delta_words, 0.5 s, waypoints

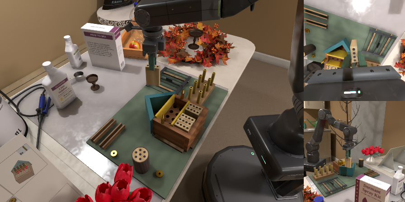R -6 435 606, -1 100 0, 22 0 97, 20. Camera 671, -2 73 69, 100 2 0

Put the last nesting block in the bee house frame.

R right 135 down 1 near 150 cw 21 close 20
